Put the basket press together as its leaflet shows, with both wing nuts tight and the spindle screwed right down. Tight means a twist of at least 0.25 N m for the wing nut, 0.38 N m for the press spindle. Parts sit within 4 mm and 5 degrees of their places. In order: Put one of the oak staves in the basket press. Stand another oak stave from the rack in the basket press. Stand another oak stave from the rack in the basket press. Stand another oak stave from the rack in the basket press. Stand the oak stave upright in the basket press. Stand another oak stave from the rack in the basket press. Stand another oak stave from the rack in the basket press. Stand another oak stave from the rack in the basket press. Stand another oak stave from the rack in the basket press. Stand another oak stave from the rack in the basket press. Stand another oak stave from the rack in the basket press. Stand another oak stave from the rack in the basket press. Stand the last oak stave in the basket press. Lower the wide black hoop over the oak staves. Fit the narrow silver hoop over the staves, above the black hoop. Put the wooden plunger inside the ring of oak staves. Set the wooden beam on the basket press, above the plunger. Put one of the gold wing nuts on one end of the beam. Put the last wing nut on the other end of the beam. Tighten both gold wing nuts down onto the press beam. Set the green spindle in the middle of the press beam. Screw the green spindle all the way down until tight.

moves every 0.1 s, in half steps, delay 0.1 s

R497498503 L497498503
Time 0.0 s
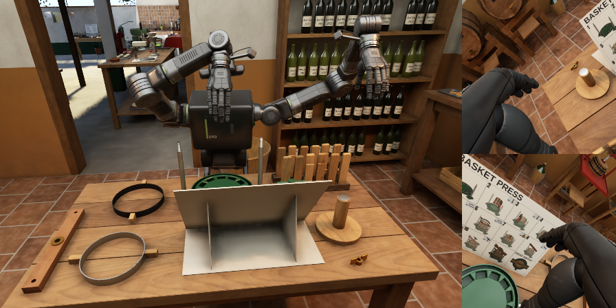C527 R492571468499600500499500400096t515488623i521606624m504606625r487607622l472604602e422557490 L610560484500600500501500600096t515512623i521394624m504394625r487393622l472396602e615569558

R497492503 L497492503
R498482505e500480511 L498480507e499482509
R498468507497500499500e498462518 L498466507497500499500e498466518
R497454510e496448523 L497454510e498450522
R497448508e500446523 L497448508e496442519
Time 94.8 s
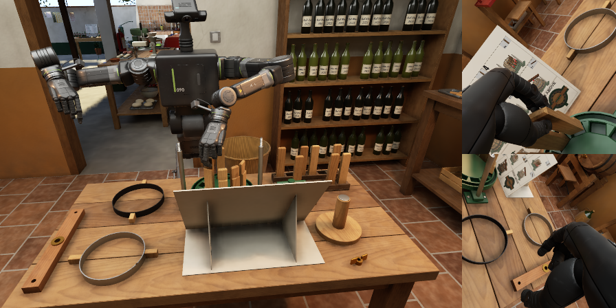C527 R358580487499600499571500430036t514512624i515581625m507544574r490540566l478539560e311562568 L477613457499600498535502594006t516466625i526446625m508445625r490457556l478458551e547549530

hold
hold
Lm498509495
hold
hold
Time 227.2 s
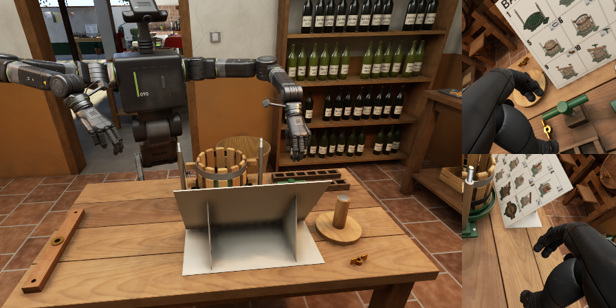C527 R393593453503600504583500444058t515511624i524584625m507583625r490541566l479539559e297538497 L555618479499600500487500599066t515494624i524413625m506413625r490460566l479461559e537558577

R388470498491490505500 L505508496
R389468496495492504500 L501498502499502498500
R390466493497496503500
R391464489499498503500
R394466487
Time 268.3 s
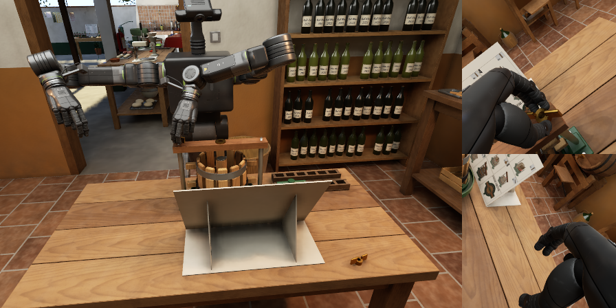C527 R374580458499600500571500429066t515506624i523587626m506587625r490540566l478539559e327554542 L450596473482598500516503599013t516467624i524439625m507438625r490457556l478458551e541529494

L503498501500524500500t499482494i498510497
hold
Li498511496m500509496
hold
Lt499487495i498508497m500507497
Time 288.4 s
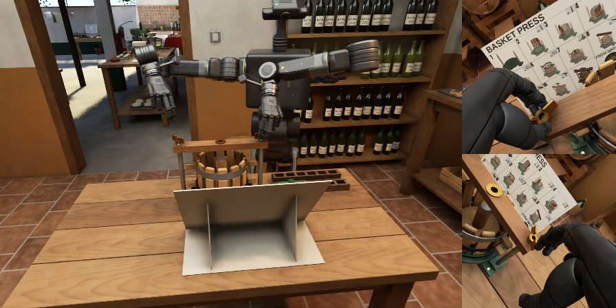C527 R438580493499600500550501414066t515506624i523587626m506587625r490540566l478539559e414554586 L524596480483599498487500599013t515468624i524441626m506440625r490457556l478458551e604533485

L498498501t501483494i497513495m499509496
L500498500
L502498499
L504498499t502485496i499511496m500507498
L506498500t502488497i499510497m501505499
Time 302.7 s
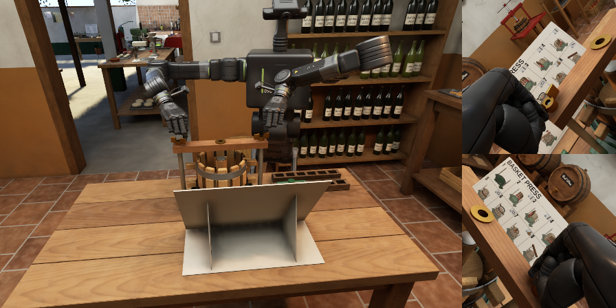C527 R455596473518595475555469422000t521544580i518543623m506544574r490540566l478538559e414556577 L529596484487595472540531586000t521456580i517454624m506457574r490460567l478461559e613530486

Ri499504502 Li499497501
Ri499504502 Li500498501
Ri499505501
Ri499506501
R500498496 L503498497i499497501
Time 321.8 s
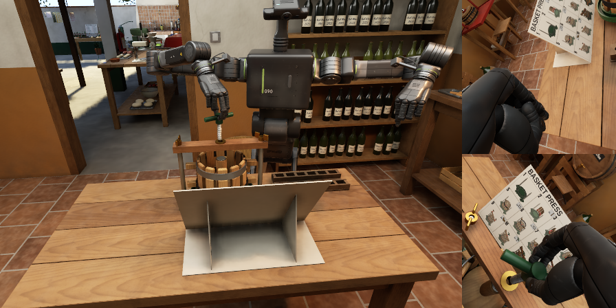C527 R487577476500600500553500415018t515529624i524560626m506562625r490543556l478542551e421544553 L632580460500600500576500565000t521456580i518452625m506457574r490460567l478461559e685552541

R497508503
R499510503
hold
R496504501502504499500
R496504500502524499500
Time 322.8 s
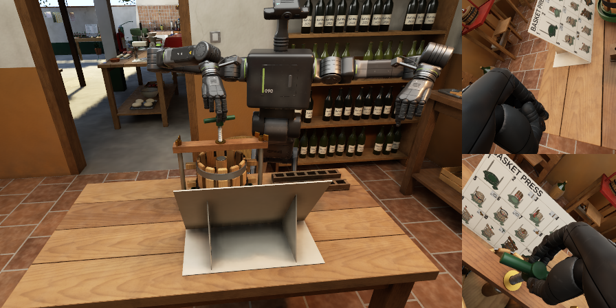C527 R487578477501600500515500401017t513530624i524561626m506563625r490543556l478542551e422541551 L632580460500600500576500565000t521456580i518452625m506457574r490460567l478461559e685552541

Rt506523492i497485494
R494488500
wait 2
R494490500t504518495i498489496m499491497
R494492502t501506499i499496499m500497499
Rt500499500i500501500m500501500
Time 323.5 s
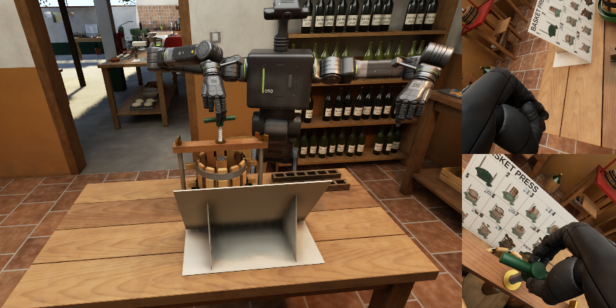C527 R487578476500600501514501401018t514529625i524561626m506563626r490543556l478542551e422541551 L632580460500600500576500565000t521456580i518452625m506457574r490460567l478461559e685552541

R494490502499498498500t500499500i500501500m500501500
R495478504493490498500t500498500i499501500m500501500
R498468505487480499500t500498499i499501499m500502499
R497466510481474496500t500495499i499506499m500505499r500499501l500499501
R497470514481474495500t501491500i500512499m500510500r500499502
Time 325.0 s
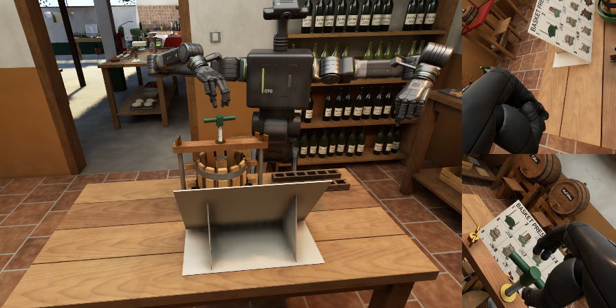C527 R487569485516595474555469422049t515515624i524579625m506578625r490540566l478539559e415550572 L632580461500600500576500565000t521456580i518452625m506457574r490460567l478461559e685552541

hold
hold
R500500500
R500502500
hold
hold
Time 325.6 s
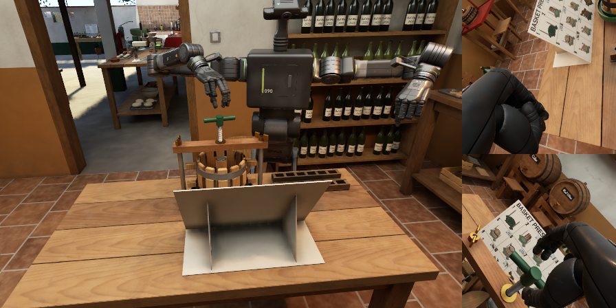C527 R487569485516595474555469422049t515515624i524579625m506578625r490540566l478539559e415550572 L632580460500600500576500565000t521456580i518452625m506457574r490460567l478461559e685552541

hold
Rt505502501i500503500m500501500
Rt529516499i501519498m500512502r500499505l501500502
Rt549538487i502540491m500538500r498509535l500499513
Rt548558469i503553478m499559488r493552553l493522540
Rt520566456i501540478m498556477r492596529l482565537
Rt491554461m498534478r494587499l482578512
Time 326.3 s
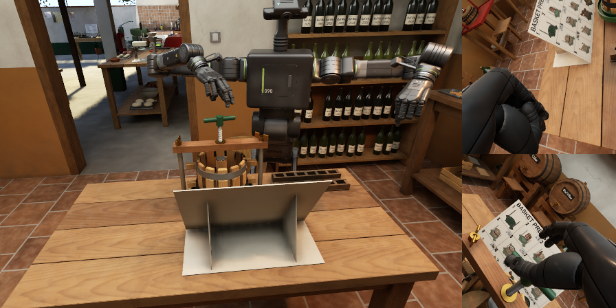C527 R487569485516595474555469422053t571561605i526628611m506629621r485568617l477547591e415550572 L632580460500600500576500565000t521456580i518452625m506457574r490460567l478461559e685552541

Rt485530478i500507493r500548482l487559485
Rt494509493i499499501m500503497r501513491l496523485
Rt498493507i494478517m499483512r501494504
Rt493479513i491445527m499430519r502455517l502484511
Rt481466512i493421519m501400487r505414496l511441512
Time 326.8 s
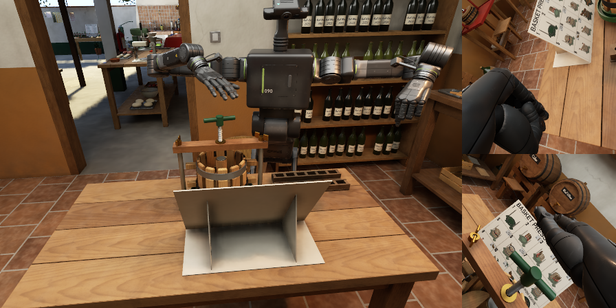C527 R487569485516595474555469422012t557593584i520616619m504624621r484622614l460616592e415550572 L632580460500600500576500565000t521456580i518452625m506457574r490460567l478461559e685552541

Rt470457500i498433505m502420459r506417459l517423482
Rt472465493i501460496m503464457r505452451l513443459
Rt482478494i501487497m501493480l509480462
Rt492490496i500497499m500498493l503498484
Rt497497499i500498500m500500495r500500494l501500495
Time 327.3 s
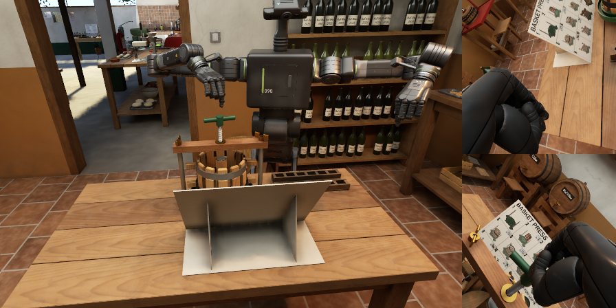C527 R487569485516595474555469422000t525548582i518549625m506544579r490539571l477539562e415550572 L632580460500600500576500565000t521456580i518452625m506457574r490460567l478461559e685552541

R501510497502500499500t497497498r500501495
R503528497501500497500
R503544497
R502546499
R512536491
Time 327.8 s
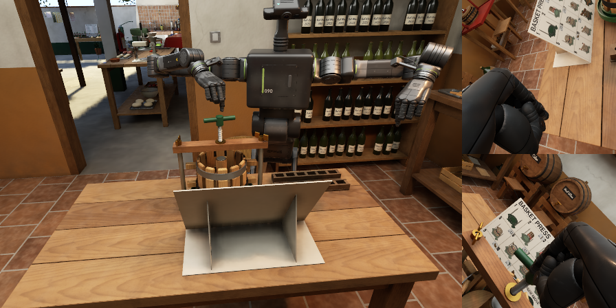C527 R488575484517595475554469422000t521544580i518548625m506544574r490540566l478539559e415552573 L632580460500600500576500565000t521456580i518452625m506457574r490460567l478461559e685552541

R530520478
R534508461e509488441
R522502446e510488443
R499502441i499505502e510490453
R474502444i498507503
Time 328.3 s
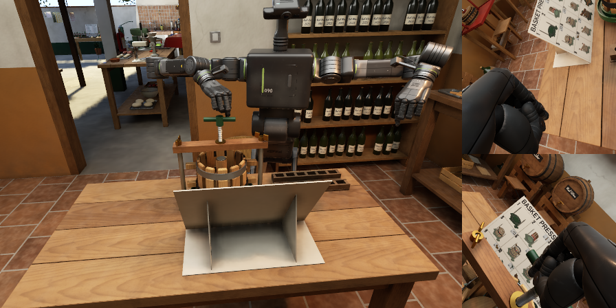C527 R494580476518595475555469422000t521544580i518543623m506544574r490540566l478539559e417550561 L632580461500600499576500565000t521456580i518452625m506457574r490460567l478461559e685552541

R454502458i498507502
R438504479i499506502
R436504506i499505502
R441504529
R461502549
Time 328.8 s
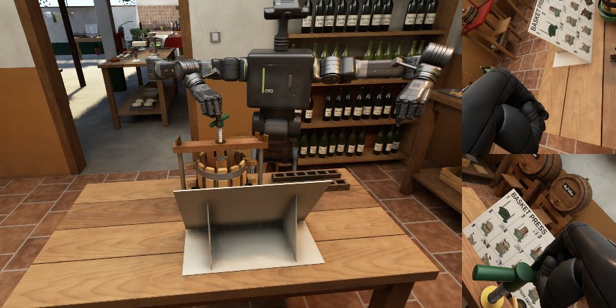C527 R482581470518595475555469422000t521544580i517552626m506544574r490540566l478539559e416552566 L632580460500600500576500565000t521456580i518452625m506457574r490460567l478461559e685552541

R484504560i500498500
R510504560
R534504555i500497499
R555504537i500497499
R564502512i500497499
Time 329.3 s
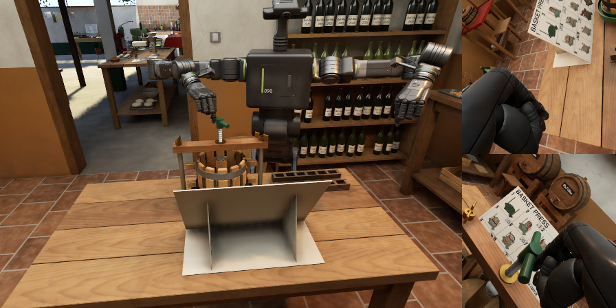C527 R482582483517595474554469422000t521544580i516552626m506544574r490540566l478539559e415554576 L631580460500600500576500565000t521456580i518452625m506457574r490460567l478461559e685552541

R561500485i500499500
R549500460i500498500e510486432
R526500445e512484437
R502500439i499504501
R477502445i499506502
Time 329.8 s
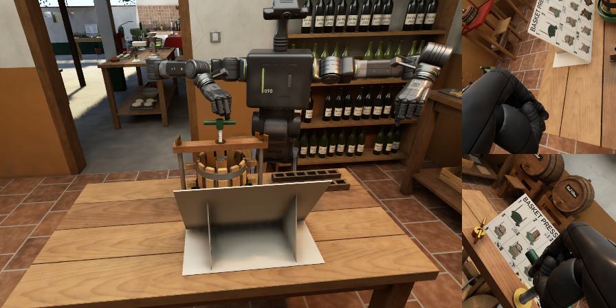C527 R493583476517595475555470422000t521544580i518541622m506544574r490540566l478539559e417551562 L632580461500600500576500565000t521456580i518452625m506457574r490460567l478461559e685552541

R456502457i498508503
R442502477i498508503
R436504501i499506502
R444504528i500501500
R459504548i499502500
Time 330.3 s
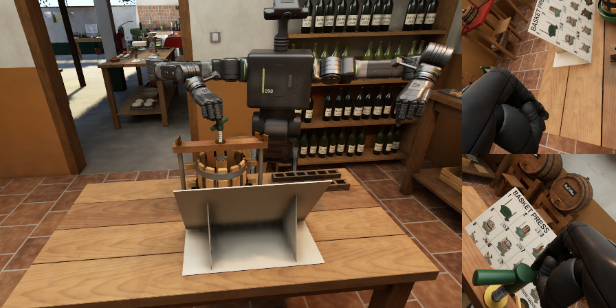C527 R483584470518595475555469422000t521544580i516553626m506544574r490540566l478539559e416553566 L632580460500600500576500565000t521456580i518452625m506457574r490460567l478461559e685552541

R483504560i500498499
R507502562i501495499
R533502554i501492498
R555504537i501492498
R565504513i501493498
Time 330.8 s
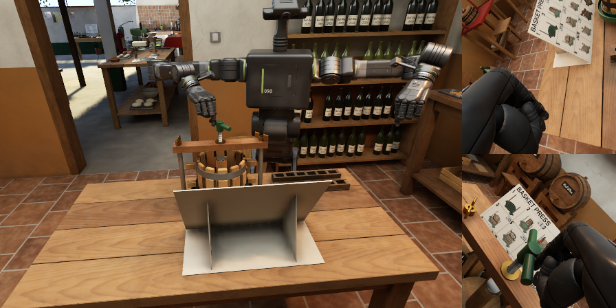C527 R482584482517595474554469422000t521544580i516553626m506544574r490540566l478539559e414554576 L631580460500600500576500565000t521456580i518452625m506457574r490460567l478461559e685552541

R563504486i501493498
R550502463i501494498e512488431
R529504446i501496498e513488435
R502502439
R476502443t500501500i500502500
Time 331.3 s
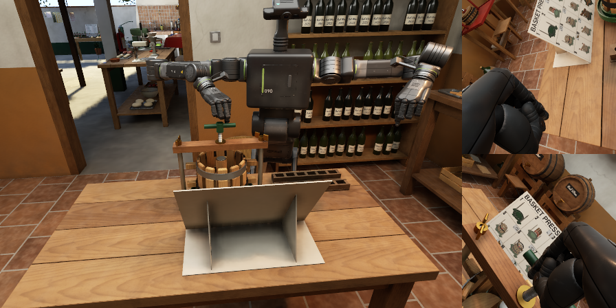C527 R493586476517595475555469422000t521543580i519537620m506544574r490540566l478539559e417552562 L632580461500600499576500565000t521456580i518452625m506457574r490460567l478461559e685552541

R454502458i499506502
R438506477i498508503
R435504504i498506503
R443504530i499504502
R463502549i499501500
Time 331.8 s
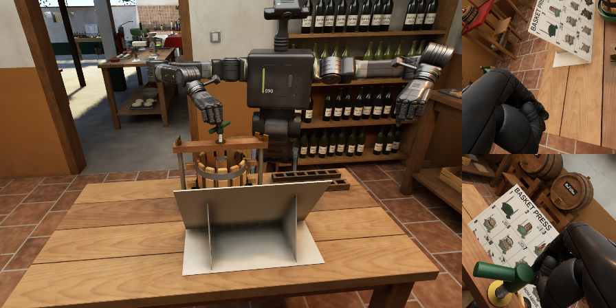C527 R483587470518595475554469422000t521544580i517549624m506544574r490540566l478539559e416554567 L632580460500600500576500565000t521456580i518452625m506457574r490460567l478461559e685552541

R486502559i501493497
R512502560i502489496
R535502553i502487495
R552500536i502489496
R560502511i501495498
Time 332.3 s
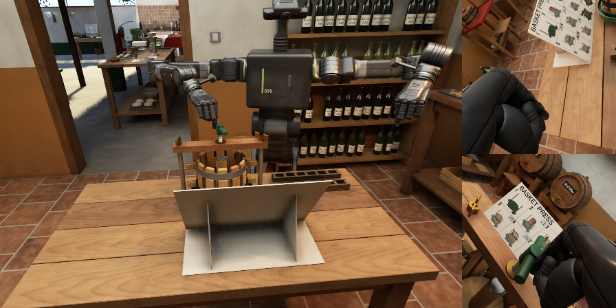C527 R483587482517595474554469422000t521544580i518542622m506544574r490540566l478539559e415555575 L631580460500600500576500565000t521456580i518452625m506457574r490460567l478461559e685552541

R558502484i501497499
R547502460i500499500e509488434
R525502448
R499504441
R472504444i500500499
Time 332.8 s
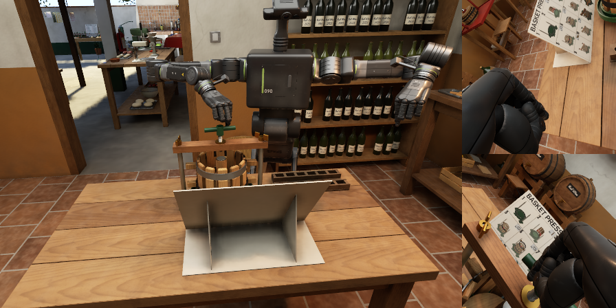C527 R494588476518595475555469422000t521543580i519537620m506544574r490540566l478539559e417553561 L632580461500600499576500565000t521456580i518452625m506457574r490460567l478461559e685552541

R449504457i500500499
R436504480i500501500
R431502503i499503502
R444502517
hold
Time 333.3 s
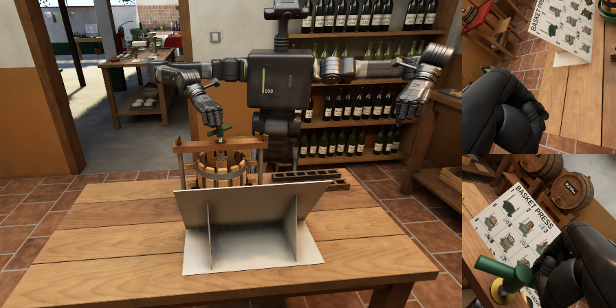C527 R482589470518595474554469422000t521544580i518544623m506544574r490540566l478539559e416555566 L632580460500600500576500565000t521456580i518452625m506457574r490460567l478461559e685552541

hold
R499498503
Ri501495498
hold
hold
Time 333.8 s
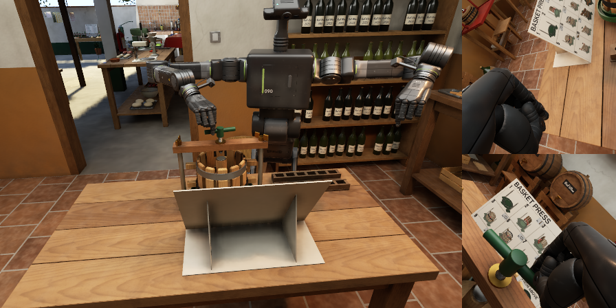C527 R480589471518595475555469422000t521544580i518544623m506544574r490540566l478539559e416555567 L632580460500600500576500565000t521456580i518452625m506457574r490460567l478461559e685552541

R490502525
R486504548
R498504561
R517504560
R537504546
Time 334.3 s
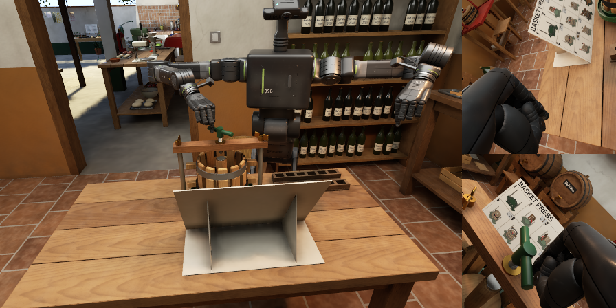C527 R480590481517595474554469422000t521544580i518544623m506544574r490540566l478539559e414556576 L632580460500600500576500565000t521456580i518452625m506457574r490460567l478461559e685552541

R551504527
R560502505i500498499
R559500486e505490447
R548502462i499501500
R531504447i499502501
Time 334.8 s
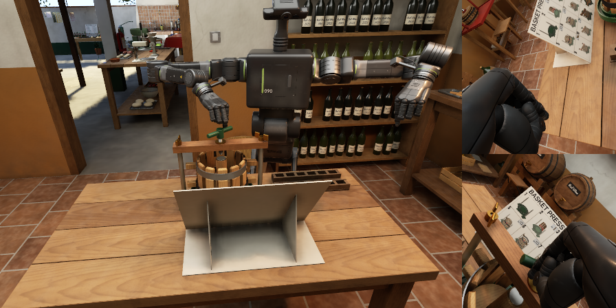C527 R493591481518595475555469422000t521544580i519538620m506544574r490540566l478539559e416555567 L632580461500600499576500565000t521456580i518452625m506457574r490460567l478461559e685552541

R506506438i499504502
R482504436i498505502
R458504446
R439504464i498505502
R425504490i498505502
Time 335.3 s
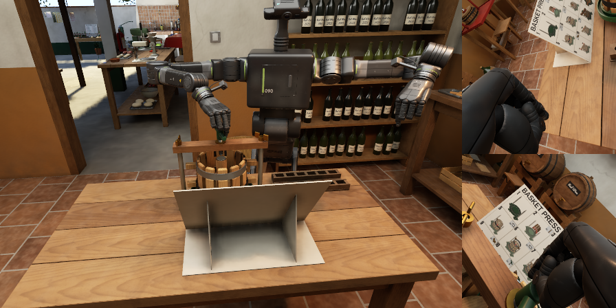C527 R489592468517595475555469422000t521545580i518542622m506544574r490540566l478539559e417555560 L632580461500600500576500565000t521456580i518452625m506457574r490460567l478461559e685552541

R425504518
R440502545i499500500
R461502565i499499500
R492502574
R518502570i500494498
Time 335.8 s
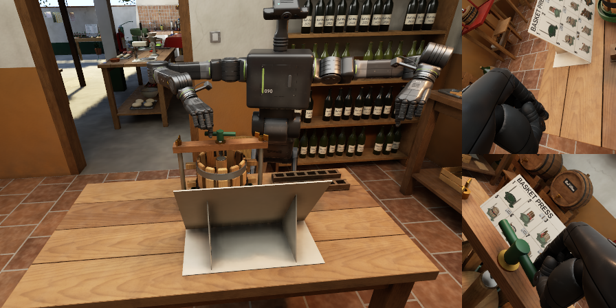C527 R477593479517595474554469422000t521544580i516552626m506544574r490540566l478539559e414556576 L632580460500600500576500565000t521456580i518452625m506457574r490460567l478461559e685552541

R546502553i501490496
R562500534i501490496
R566500511i501492497
R558500490i501495498e502490450
R547500478e506492444
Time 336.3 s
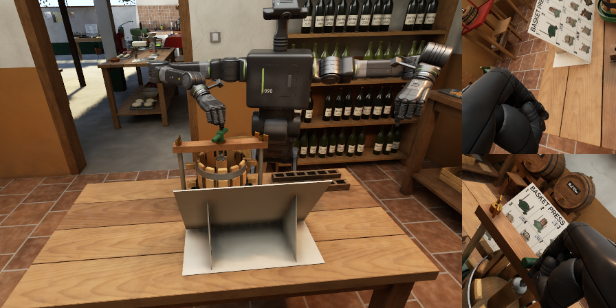C527 R490594486517595475554469422000t521544580i519539621m506544574r490540566l478539559e415556573 L632580461500600500576500565000t521456580i518452625m506457574r490460567l478461559e685552541

R536498471i500501500
R528496472i499503501
R521496477i499505503
R514496482i498509506
Ri498509506
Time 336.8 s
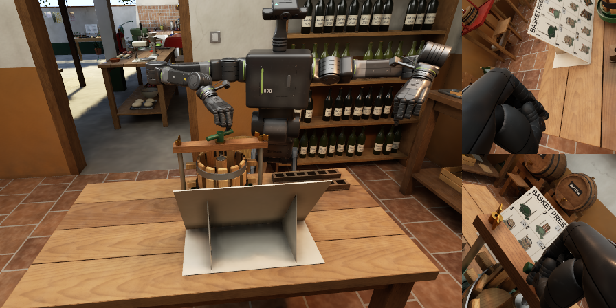C527 R495594482517595475555469422000t521542581i521530616m506544574r490540566l478539559e416556565 L631579461500600499576500565000t521456580i518452625m506457574r490460567l478461559e685552541

Ri497510506
Ri498510505
R505496492i497511506
R490496508i497512506
R473496523i497513505
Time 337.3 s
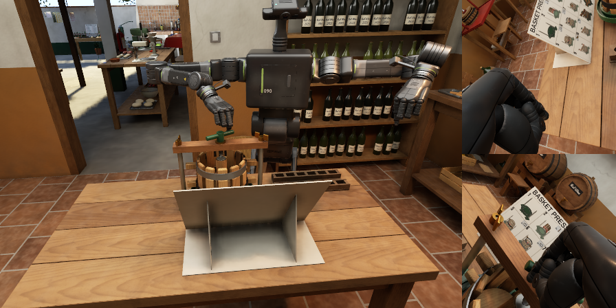C527 R494594483518595475555469422000t521542581i519536620m506544574r490540566l478539559e416556567 L631579461500600499576500565000t521456580i518452625m506457574r490460567l478461559e685552541

R450496526i497512504
R439496519
R454486509i499503501
R480476503
R495470498i500502501
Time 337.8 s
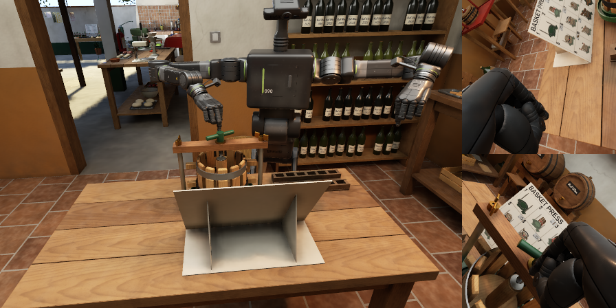C527 R484591487518595474555469422000t521543581i518545624m506544574r490540566l478539559e414556579 L632580461500600499576500565000t521456580i518452625m506457574r490460567l478461559e685552541

R495472498
R473472502
R445474506503500501500i500501500
R416476511508502505500
R402476512515506511500
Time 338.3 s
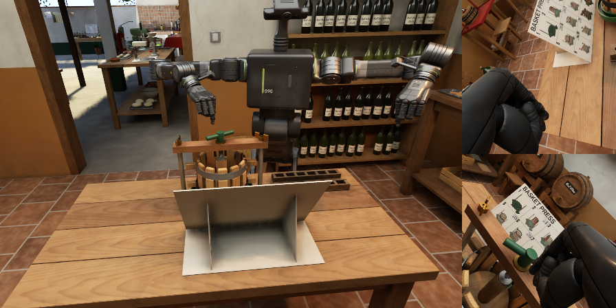C527 R474584488516596477555472421000t521544580i518546624m506544574r490540566l478539559e414555584 L632580460500600500576500565000t521456580i518452625m506457574r490460567l478461559e685552541

R400478513520508514500
R401478510525508516500
R401484510527506515500
R404488511525506514500i499502501
R414492510517506511500
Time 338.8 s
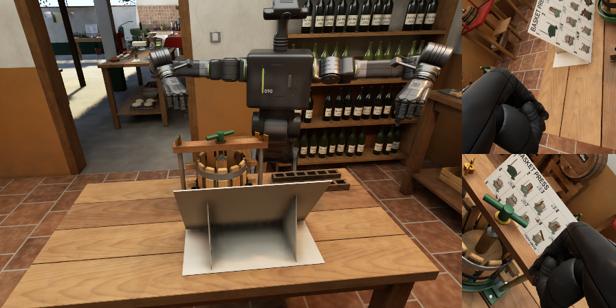C527 R448580492503600496552495415000t521544580i518545624m506544574r490540566l478539559e414555586 L632580460500600500576500565000t521456580i518452625m506457574r490460567l478461559e685552541

R430494508509504507500
R459496505i500502501
R485498501
hold
hold
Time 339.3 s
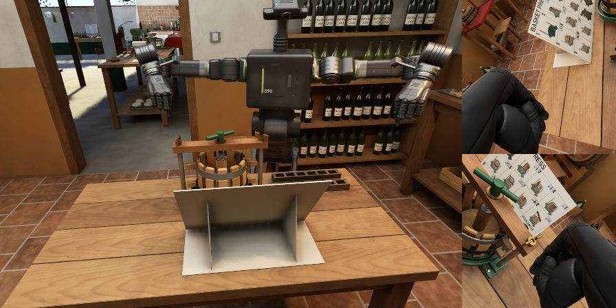C527 R439579493500600500550500414000t521544580i518548625m506544574r490540566l478539559e414555586 L632580461500600500576500565000t521456580i518452625m506457574r490460567l478461559e685552541

hold
hold
R501498497
hold
hold
hold
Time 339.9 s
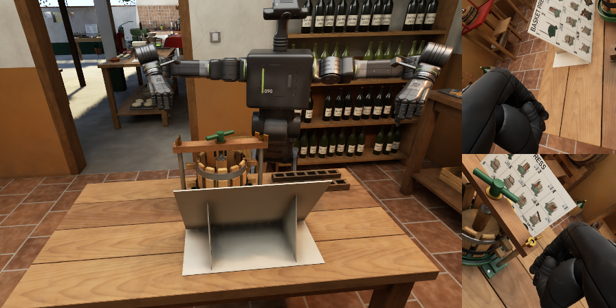C527 R439579493500600500550500414000t521544580i518548625m506544574r490540566l478539559e414555585 L632580460500600500576500565000t521456580i518452625m506457574r490460567l478461559e685552541

Lt500500502i499497501m500500501
Lt499502518i498483504m500499512r500501504l500500501
Lt496519538i500464504m499490531r500499525l501503514
Lt495542540i502454500m498462546r498472550l498490539
Lt495552523i504460496m498441536r497446548l495457546
Lt498537506i502476495m499449517r497438526l493439528
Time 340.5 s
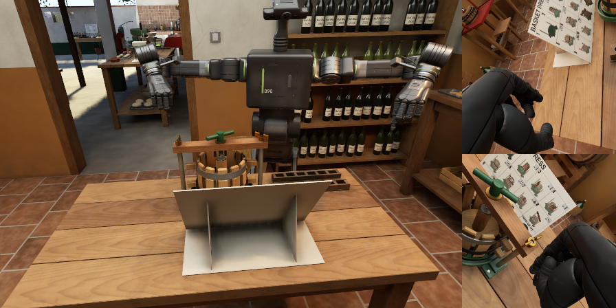C527 R439579493500600500550500414000t521544580i518548625m506544574r490540566l478539559e414555585 L632580460500600500576500565065t516493625i519406627m504422623r488435617l476450600e685552541

Li503489497m500475501r500465506l496448503
Lt500506498m500491499r501484498l500477495
Lr501493499l501491496
Rt500500501i499502500 Lr500494499
Rt500499513i499513503m500500508r500499503l500500501 Ll499496498
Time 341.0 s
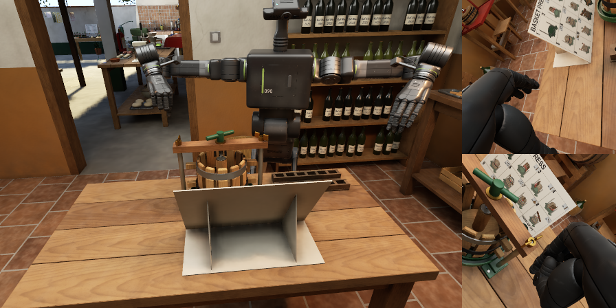C527 R439579493500600500550500414000t521544581i517548625m506544574r490540566l478539559e414555585 L632580460500600500576500565096t516512623i521396625m504394625r488394622l473398604e685552541

Rt497486535i500533505m499509530r500497519l501498511
Rt495459541i502542502m498536546r498519546l500506534
Rt495448527i504537498m498559539r497553551l496536547
Ri504524496m499552519r498566532l494560532
Rt499480499i503516496l495556507
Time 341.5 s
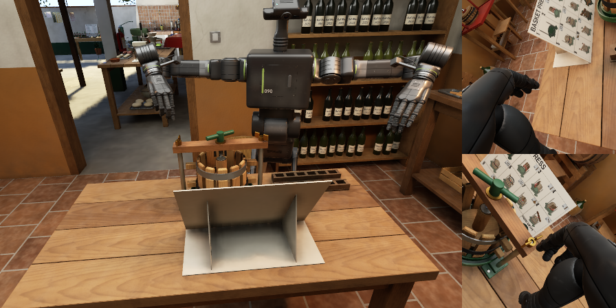C527 R439579493500600500550500414086t515496625i520597627m504597626r487586624l475572609e414555585 L632580460500600500576500565096t515512623i521396625m504394625r487393622l472396602e685552541

Rt500492498m500509499r500520498l497531494
Ri500506498r500507498l500512495
Rm500501500r500503499l500504498
Rt500499500l500502499
hold
